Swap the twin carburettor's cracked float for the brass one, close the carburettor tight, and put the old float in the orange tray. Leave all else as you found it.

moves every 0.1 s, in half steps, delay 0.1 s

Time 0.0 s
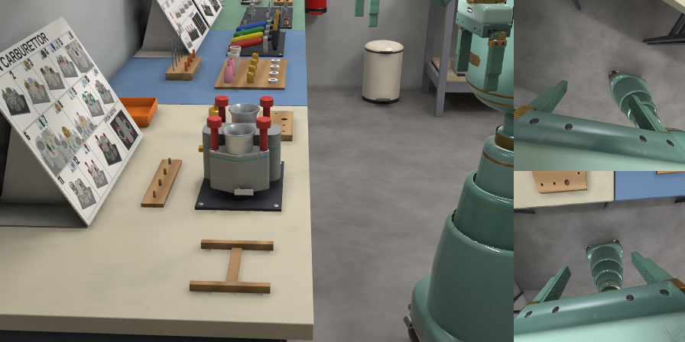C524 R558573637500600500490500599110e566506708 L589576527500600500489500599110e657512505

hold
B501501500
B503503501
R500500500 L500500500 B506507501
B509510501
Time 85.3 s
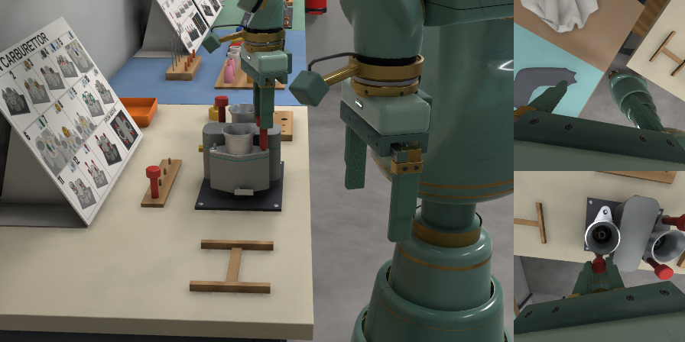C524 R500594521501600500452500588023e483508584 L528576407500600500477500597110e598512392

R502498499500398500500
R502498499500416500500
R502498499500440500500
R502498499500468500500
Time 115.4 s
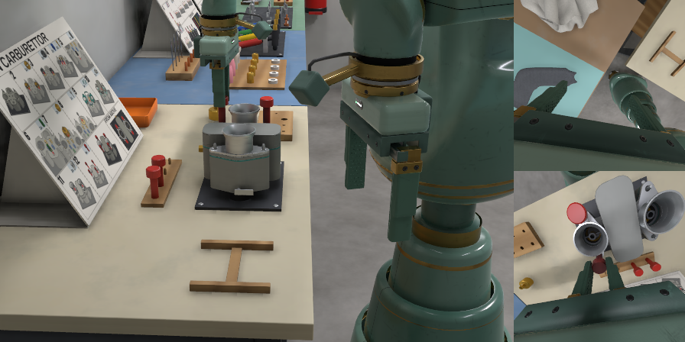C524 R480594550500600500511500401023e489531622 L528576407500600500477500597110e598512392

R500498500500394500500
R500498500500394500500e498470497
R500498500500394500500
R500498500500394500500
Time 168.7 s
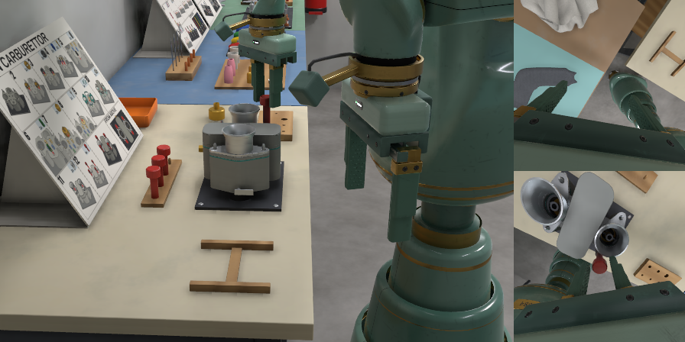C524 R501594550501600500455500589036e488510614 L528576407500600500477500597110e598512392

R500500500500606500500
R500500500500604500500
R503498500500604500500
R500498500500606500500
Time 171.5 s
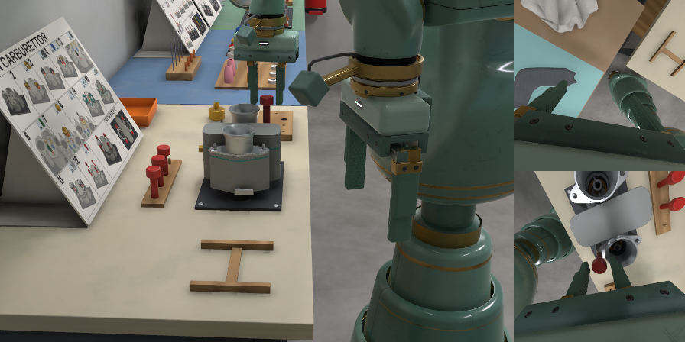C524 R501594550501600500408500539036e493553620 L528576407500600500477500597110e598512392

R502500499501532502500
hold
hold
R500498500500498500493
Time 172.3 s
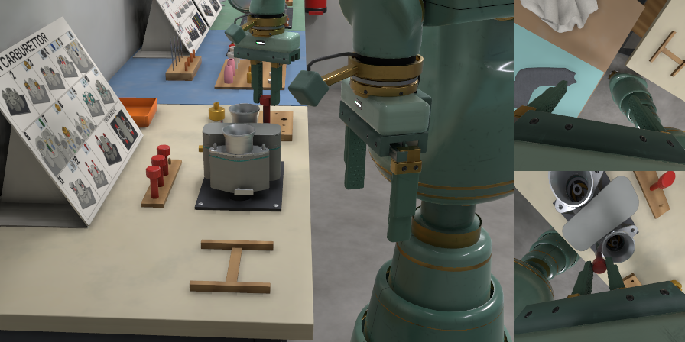C524 R501594549500600501412500547024e493554619 L528576407500600500477500597110e598512392

hold
hold
hold
R503500500500478500500
R503500500500452500500
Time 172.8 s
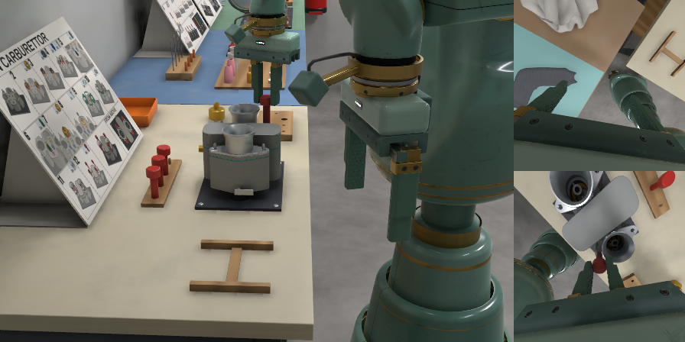C524 R501594549500600501409500541024e493553619 L528576407500600500477500597110e598512392

R501500502500424500500
R501500502500404500500
R501500502500396500500
R501500502500396500500
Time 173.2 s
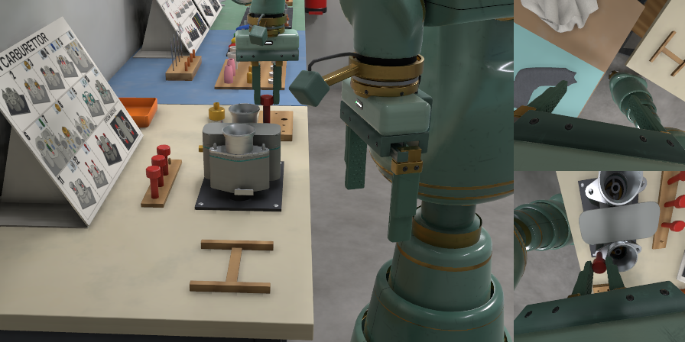C524 R501594549500600500403500476024e492548621 L528576407500600500477500597110e598512392

R501500502501396502500
R501500502501394502500
R501500502501394502500
R501500502500396500500
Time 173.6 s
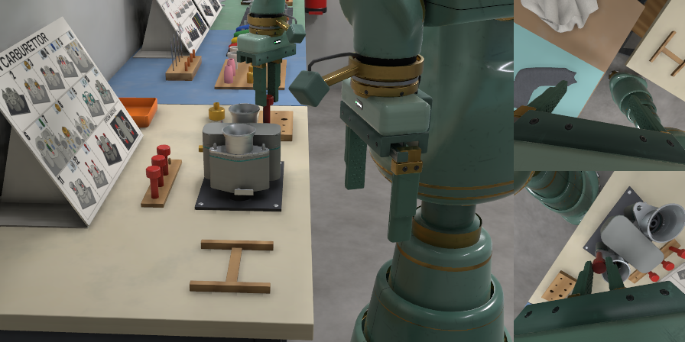C524 R501594549500600500449500414024e490541621 L528576407500600500477500597110e598512392

R500500500500396500500
R500500500501394502500
R500500500501394502500
R500500500500394500500
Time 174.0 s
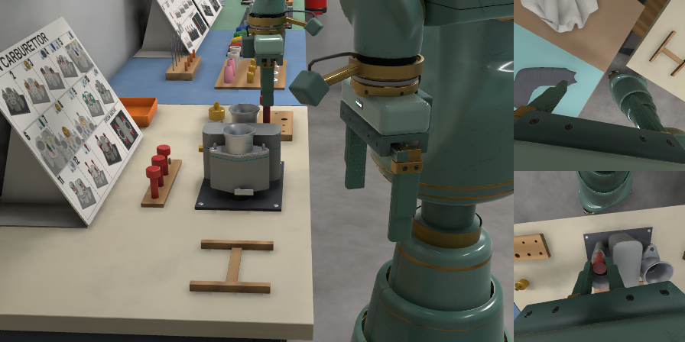C524 R501594549500600500526500404024e489534621 L528576407500600500477500597110e598512392

R500500500500394500500
R500500500500394500500
R500500500500396500500e498466494
R500500500500396500500
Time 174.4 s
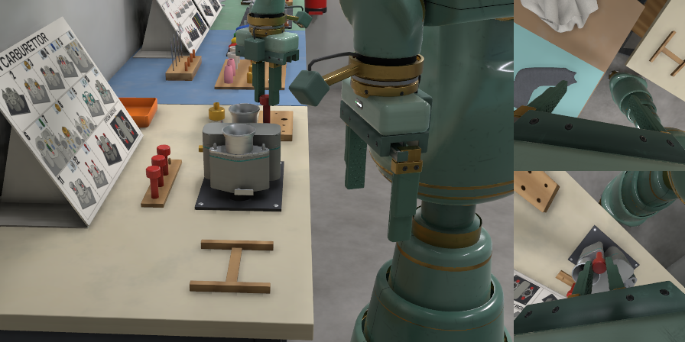C524 R501594549500600500587500452024e488528620 L528576407500600500477500597110e598512392

R499500498500394500500
R500500497500394500500
R502500499500394500500
R502500499500394500500
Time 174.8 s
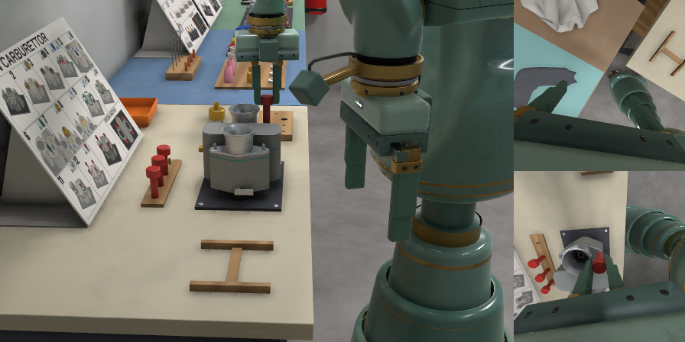C524 R501594549500600500596500529024e488521618 L528576407500600500477500597110e598512392

R502500499500396500500
R502500499500396500500
R502500499500394500500
R502500499500394500500
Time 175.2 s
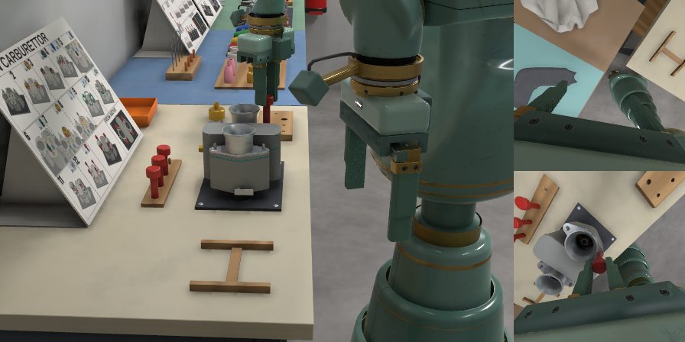C524 R501594549500600500546500589024e488516617 L528576407500600500477500597110e598512392

R503500500500394500500
R503500500500394500500
R503500500500394500500
R503500500500394500500
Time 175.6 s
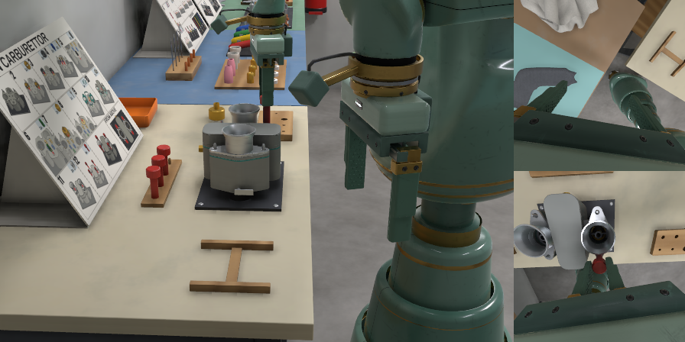C524 R501594549500600500468500595024e488510615 L528576407500600500477500597110e598512392

R503500500500396500500
R503500500500398500500
R503500500500416500500
R501500502500440500500
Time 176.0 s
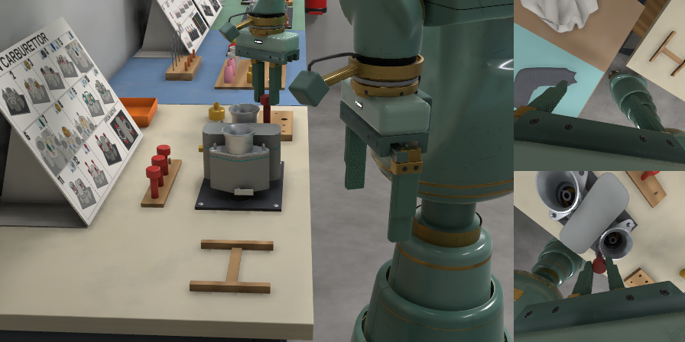C524 R501593549500600500413500550024e488506613 L528576407500600500477500597110e598512392

R501498502500468500500
R503494500
R502492499
R500494500
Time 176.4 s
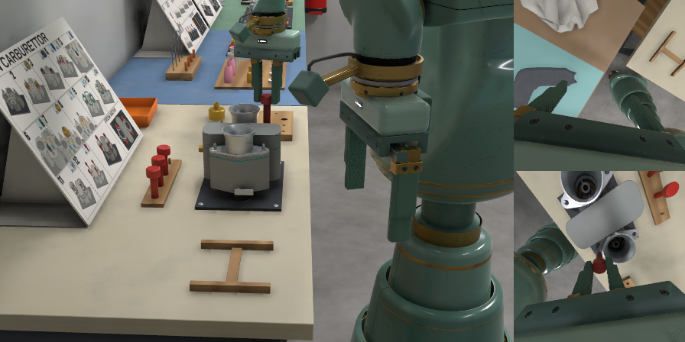C524 R501593549500600500407500537024e489504612 L528576407500600500477500597110e598512392

hold
hold
hold
R500488500
R502474499500502500500
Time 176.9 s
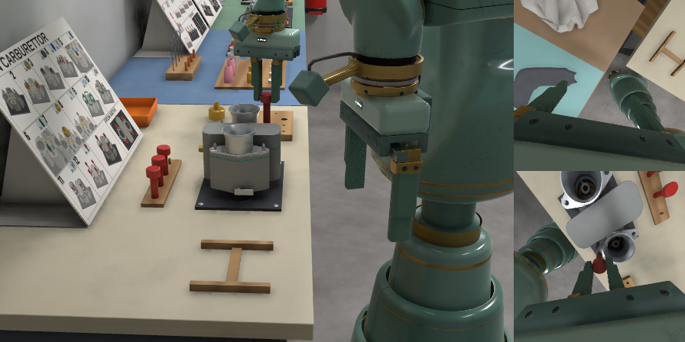C524 R501592549500600500407500537024e489504613 L528576407500600500477500597110e598512392

R503464500500504500500
R500460500500508500500
R494466502502514499500
R487478502502520499500
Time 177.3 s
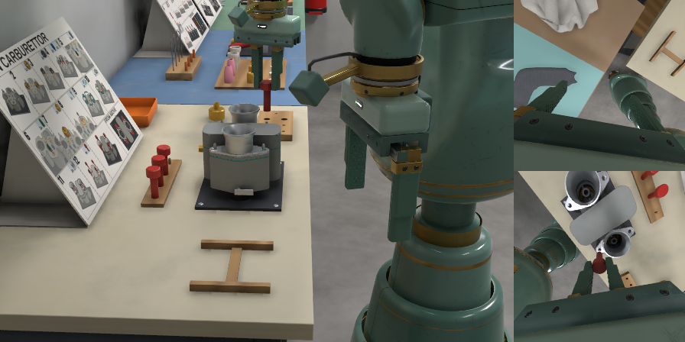C524 R501584549500600500409500541024e491500615 L528576407500600500477500597110e598512392

R478486504500530500500
R468492504500536500500
R465496506500536500500e504498509
R466498505500534500500
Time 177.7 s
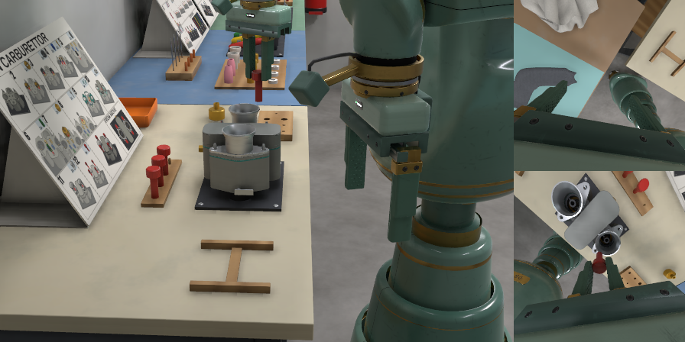C524 R494582550501600500423500564024e492499617 L528576407500600500477500597110e598512392

R466498505501534502500
R464500505501534502500
R462500506498534501500
R460502507498534501500
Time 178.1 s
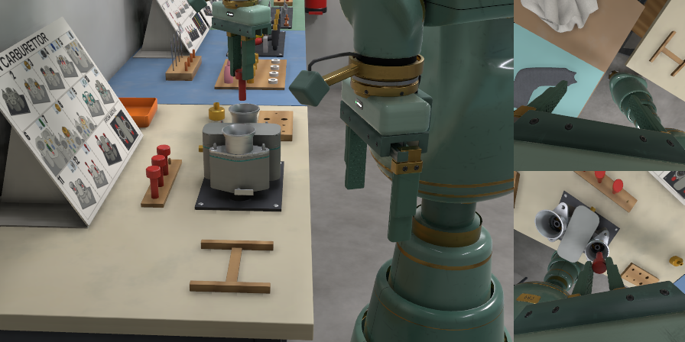C524 R488582551500600501439500579024e493501619 L528576407500600500477500597110e598512392

R459502506500532500500
R459500506500532500500
R459500506501534502500
R460500507501534502500
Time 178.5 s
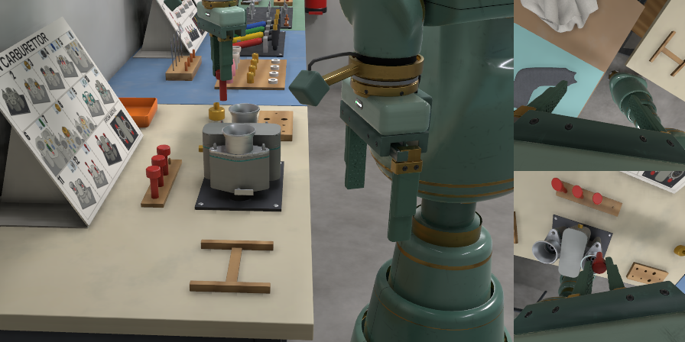C524 R479582553501600500461500592024e492502619 L528576407500600500477500597110e598512392

R460500507500532500500
R459502506498532501500
R459506506498534501500
R459510506501534502500
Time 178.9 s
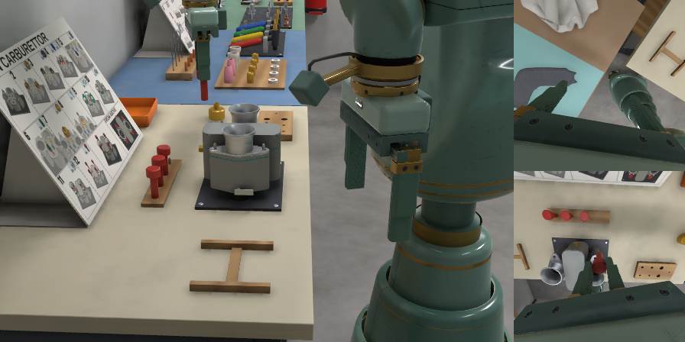C524 R469583554501600500489500599024e491504619 L528576407500600500477500597110e598512392

R456522505501534502500
R454536505500536500500
R453548508500536500500
R458556507500534503500
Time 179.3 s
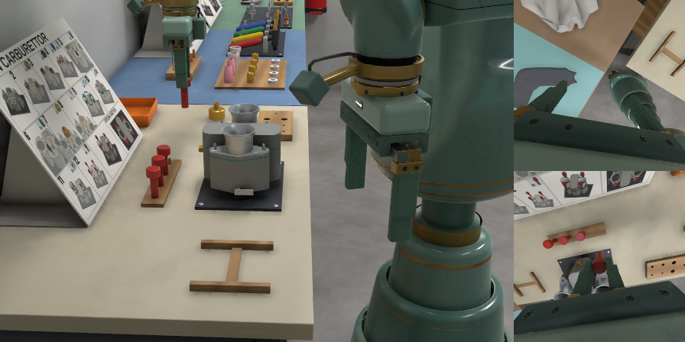C524 R460589555501600500513500599024e488510616 L528576407500600500477500597110e598512392

R470558503500530503500
R483556500498528501500
R491550502498524501500
R497542502500518500500
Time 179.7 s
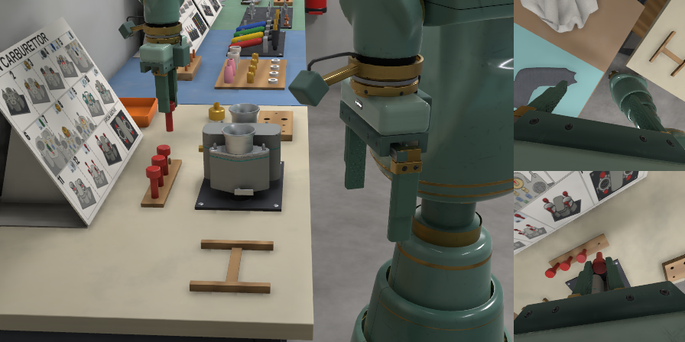C524 R454602556501600500535500594024e486518613 L528576407500600500477500597110e598512392

R501532502500512500500
R503522500501508502500
R503512500
R501504502498502501500
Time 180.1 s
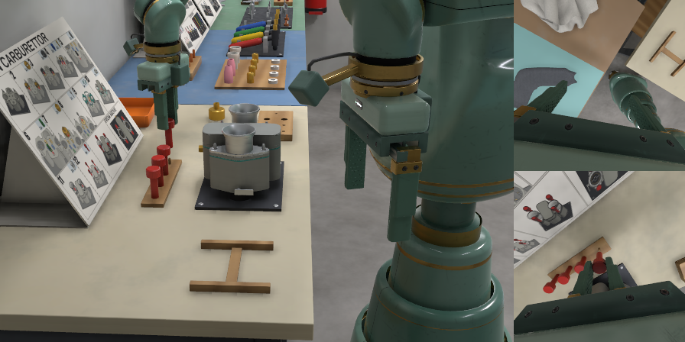C524 R454608556500600500543499590024e485521612 L528576407500600500477500597110e598512392

hold
hold
R502498499
hold
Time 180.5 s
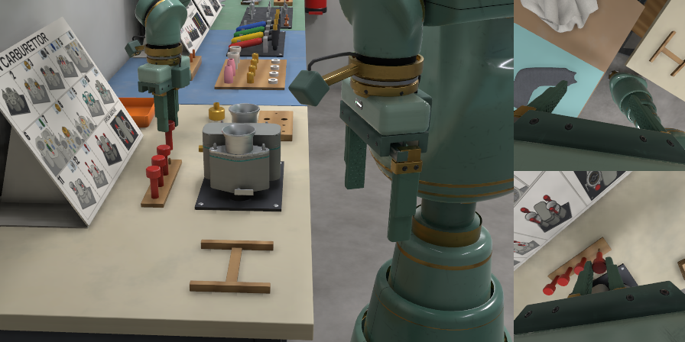C524 R454609556500600500544500590024e486521613 L528576407500600500477500597110e598512392

hold
hold
R500502500
R500508500
R501514502
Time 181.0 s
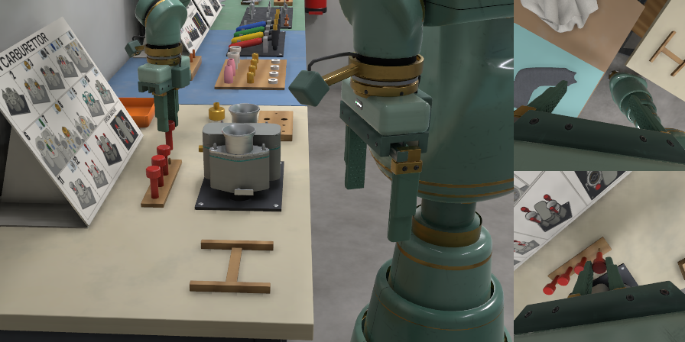C524 R454609556500600500543500590024e486521613 L528576407500600500477500597110e598512392

R501516502
R498516501
R497516500
R499518498
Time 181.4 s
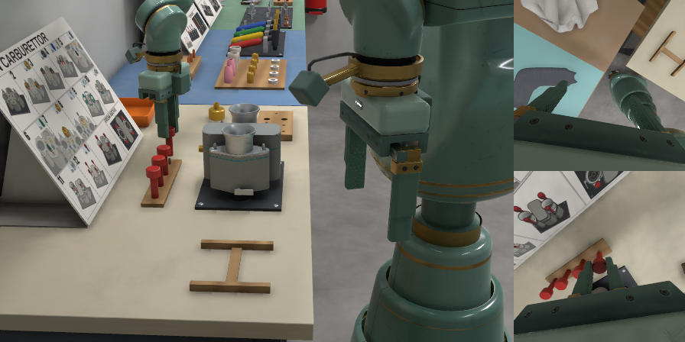C524 R454613556500600500543500590024e485524612 L528576407500600500477500597110e598512392

R500516500
R500512500
R500508500
hold
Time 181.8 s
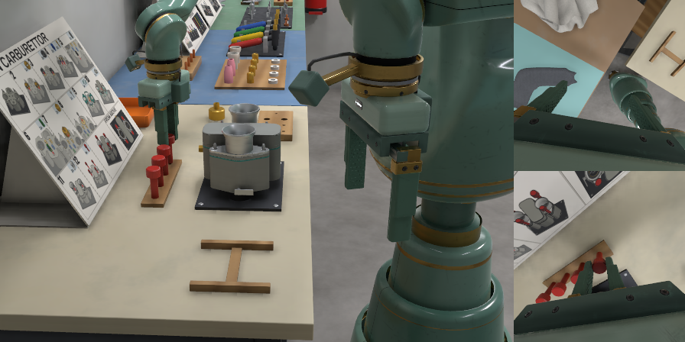C524 R453616556500600500543500590024e485526611 L528576407500600500477500597110e598512392

R500500500500500500515
hold
hold
R503500500
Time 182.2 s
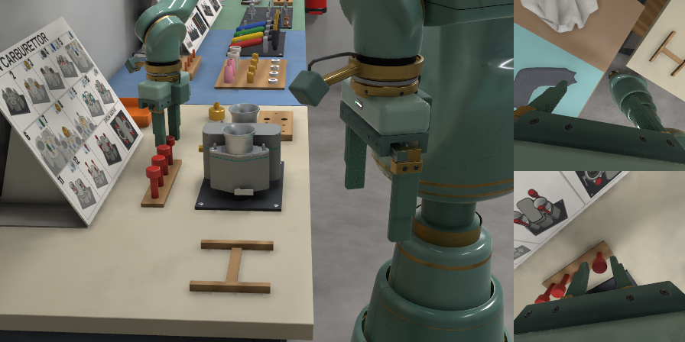C524 R453616556500600500543500590039e485526611 L528576407500600500477500597110e598512392

hold
hold
hold
R500488500
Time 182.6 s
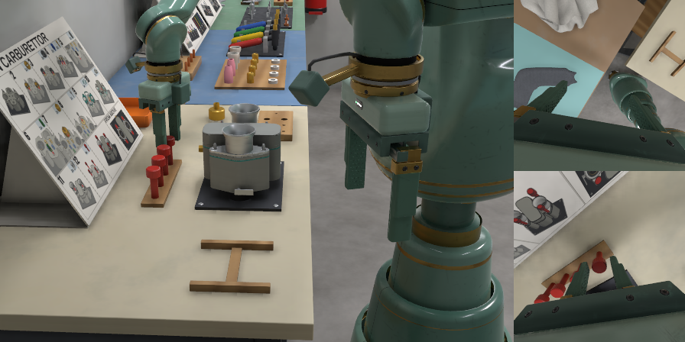C524 R454616556500600500543500590039e485526611 L528576407500600500477500597110e598512392

R501474502
R501460502
R500452500500502500503
R503448498500508500500
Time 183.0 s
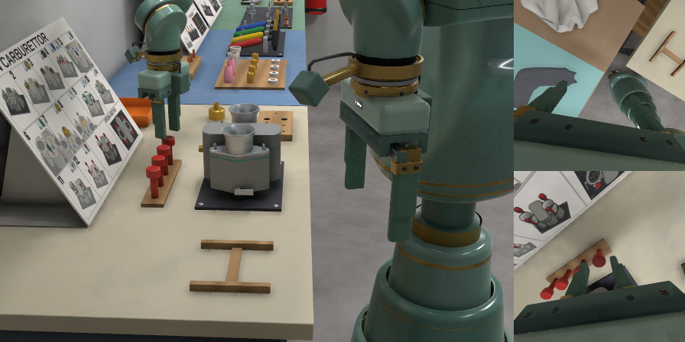C524 R454609556500600500544500590042e486521613 L528576407500600500477500597110e598512392

R508450497502516499507
R512452499502526499500e505468504
R516456501500532500506
R518462501500534500500
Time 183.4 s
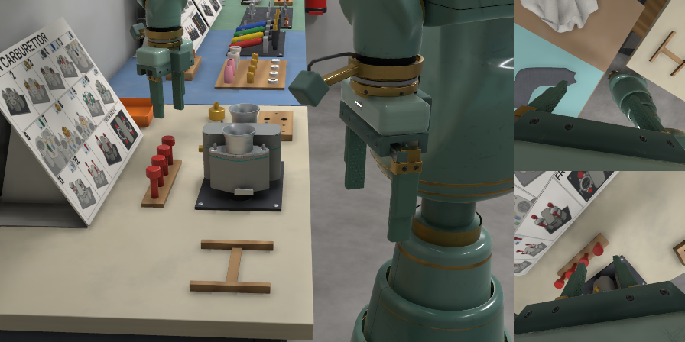C524 R456598556500600500559500581055e487515615 L528576407500600500477500597110e598511392

R522470499500534500505
R523480498500532500500
R528488497499530498506
R534490495499528498500
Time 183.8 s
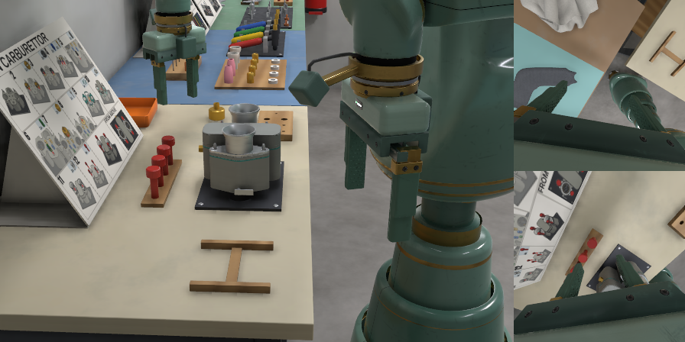C524 R461594555500600500577500564066e489513617 L528576407500600500477500597110e598512392

R540490493500528500505
R543492490500528500500
R544492489500528500503
R544494489502528499500
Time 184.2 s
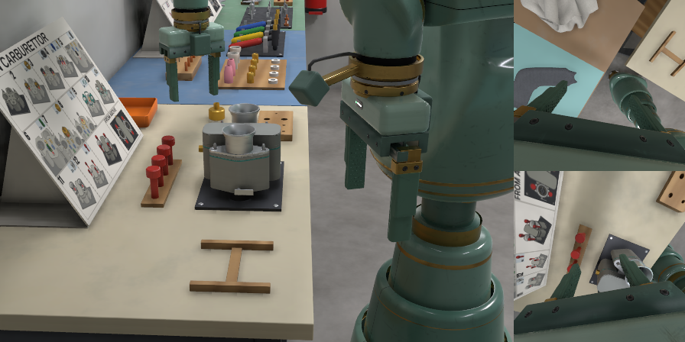C524 R471592553500600500590500543074e489512619 L528576407500600500477500597110e598512392

R546496491500528500500
R544498492499528498500
R544500495499528498500
R548502494500530500500
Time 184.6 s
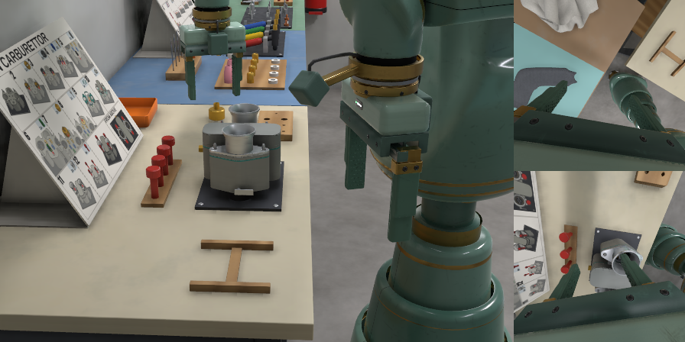C524 R481591551500600500597500523074e489512619 L528576407500600500477500597110e598512392

R550504493500532500500
R546508495500532500500
R539512498500528500500
R524518499499522498500e496508495
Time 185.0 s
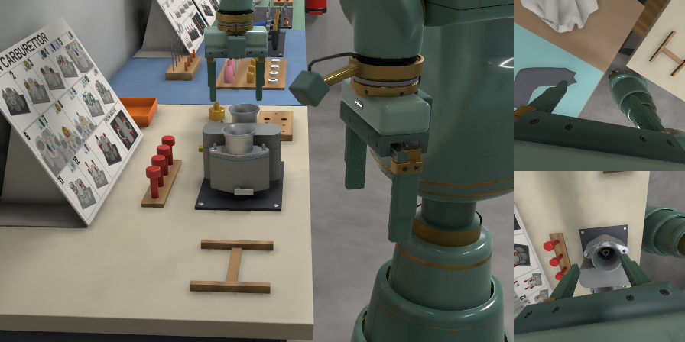C524 R489593550499600500600501502074e489515619 L528576407500600500477500597110e598512392

R513524498500516497500
R504528499502510499500
R500526500500504500500
R501518502
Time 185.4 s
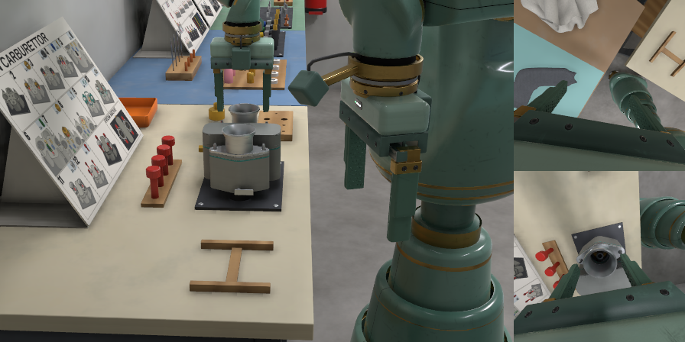C524 R491599550500600500600500494074e488518617 L528576407500600500477500597110e598512392

R501506502
hold
hold
R503498498500500500495
hold
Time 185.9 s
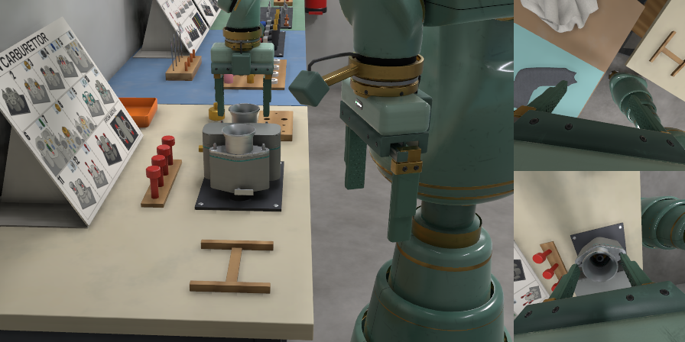C524 R491600550500600500600500494071e488518617 L528576407500600500477500597110e598512392

R503500498500500500495
R502500499500500500496
hold
R501498502500500500495
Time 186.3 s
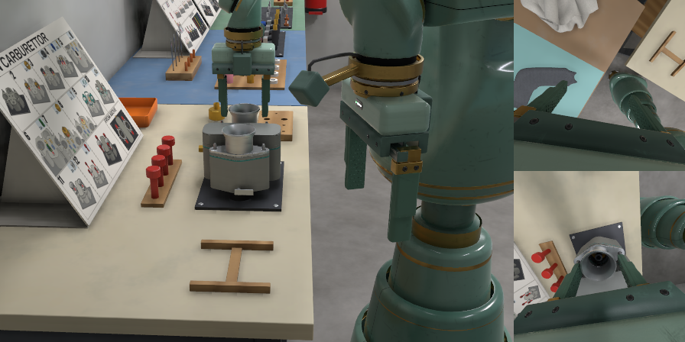C524 R491600549500600500600500494060e487518617 L528576407500600500477500597110e598512392

hold
R501500502500500500495
R500500500
hold
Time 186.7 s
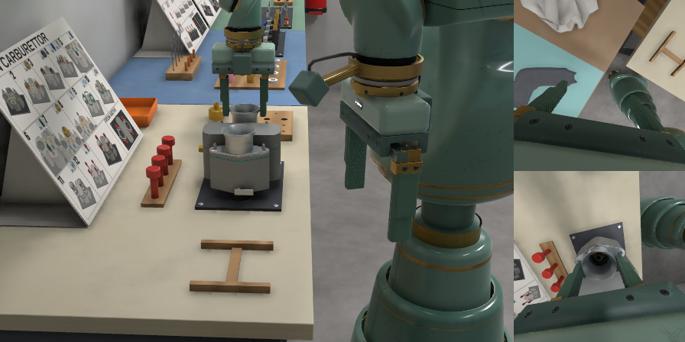C524 R491600550500600500600500494058e487518617 L528576407500600500477500597110e598512392

hold
R500496500500500500495
R502490499
R503484500
R503480500
R501480502
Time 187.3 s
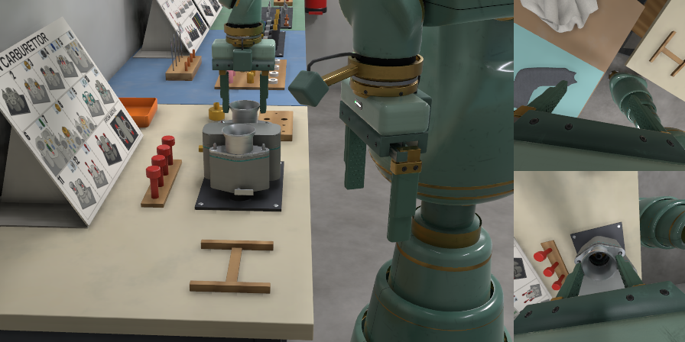C524 R491597549500600500600500494058e488516617 L528576407500600500477500597110e598512392

R501478502
R497476510
R494476522
R489484538
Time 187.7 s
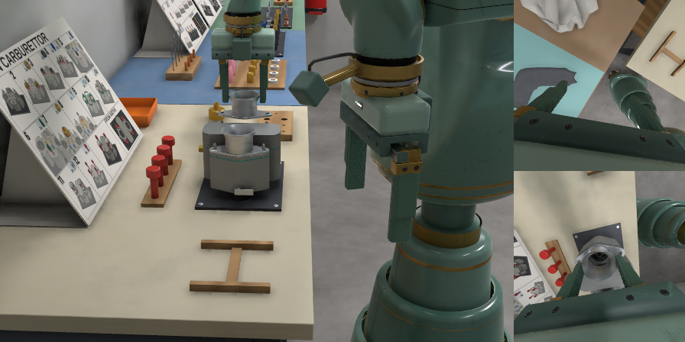C524 R491592552500600500600500494058e490514621 L528576407500600500477500597110e598512392

R482496553
R478504561
R473508565
R469510563
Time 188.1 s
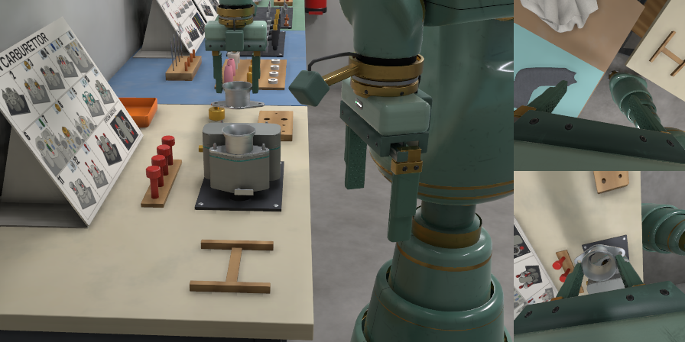C524 R486592564500600499600500494058e497515632 L528576407500600500477500597110e598512392

R468512561
R467516562
R467518562
R465522561
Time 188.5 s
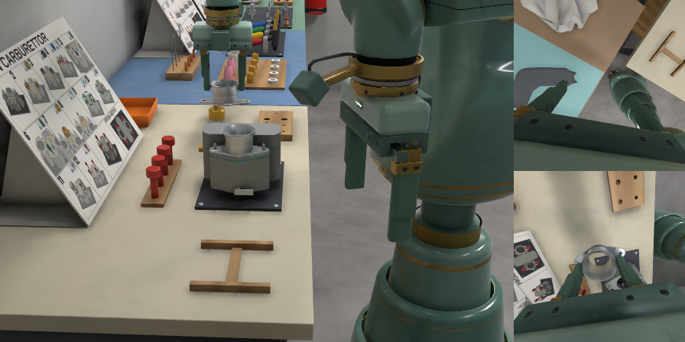C524 R479596578501600499600499494058e505517642 L528576407500600500477500597110e598512392

R464526559
R469530556
R471534549
R477538540
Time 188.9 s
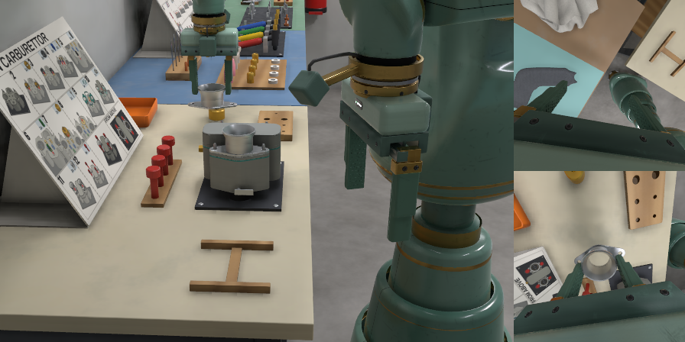C524 R472603590501600500600499494058e509521646 L528576407500600500477500597110e598512392

R482542533
R488552527
R493558520
R498552514
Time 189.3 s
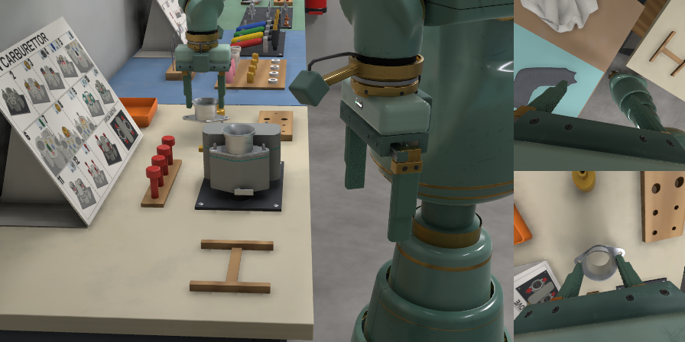C524 R469614596501600500600499494058e508525646 L528576407500600500477500597110e598512392

R499538508
R500520503e501516502
hold
hold
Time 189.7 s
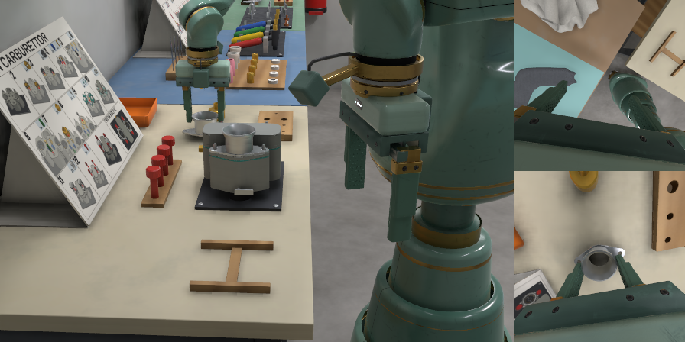C524 R469620597500600500600500494058e508529646 L528576407500600500477500597110e598512392

hold
R501500502
R501504502
R501508502
R500510500
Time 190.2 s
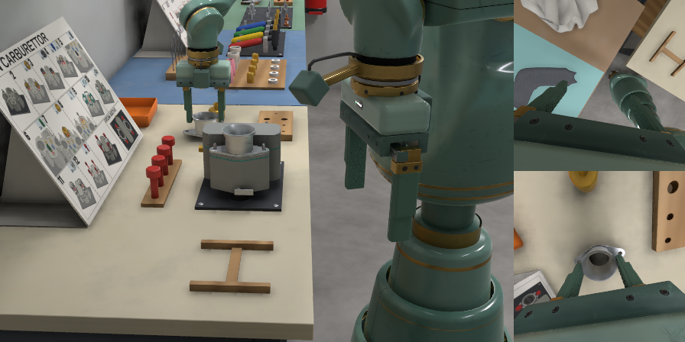C524 R469620597500600500600500494058e508529646 L528576407500600500477500597110e598512392

R500510500
R502508499
hold
R500500500500500500514
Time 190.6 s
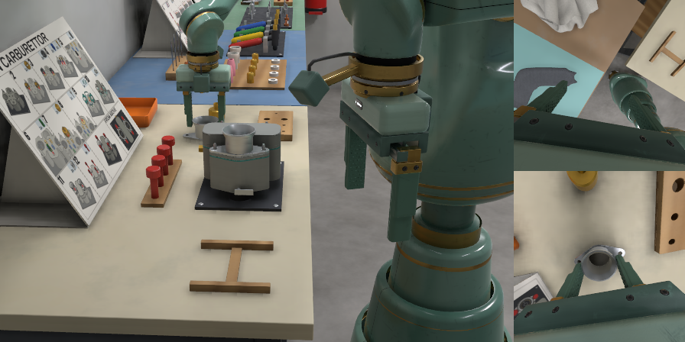C524 R469623597500600500600500494058e508530645 L528576407500600500477500597110e598512392

hold
hold
hold
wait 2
R502480499
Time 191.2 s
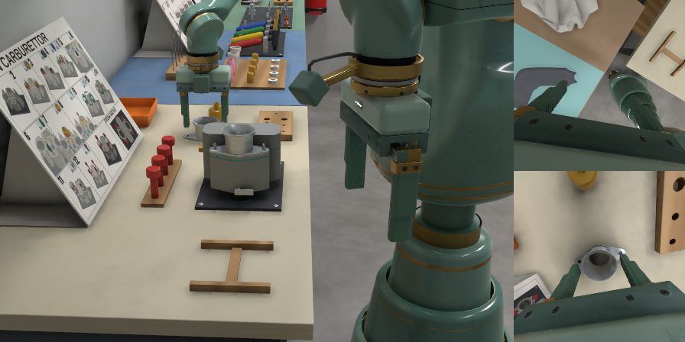C524 R469622597500600500600500494072e507530645 L528576407500600500477500597110e598512392

R500456497
R501434494
R504418489500500500505
R508410474
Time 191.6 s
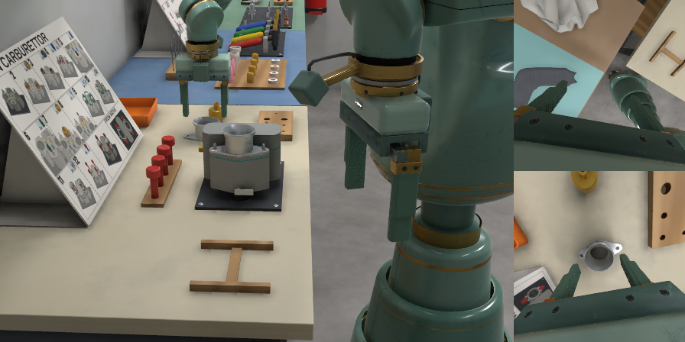C524 R469612596500600500600500494072e511525648 L528576407500600500477500597110e598512392

R509412458
R513430448500500500497
R517452442
R521470437e468478467
